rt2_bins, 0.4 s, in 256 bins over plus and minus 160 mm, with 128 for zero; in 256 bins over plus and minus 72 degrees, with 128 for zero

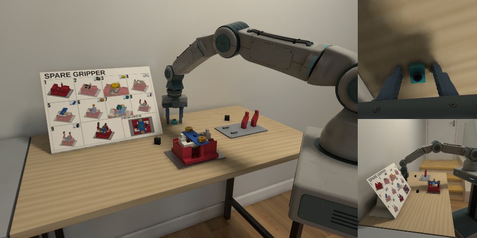R 707 -246 15, 1 -1 -100, -76 -65 0, 49. Base. Camera 172 670 415, 46 -82 -34, -87 -49 1

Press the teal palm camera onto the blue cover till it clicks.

0 128 128 128 128 128 128 235 128 128 128
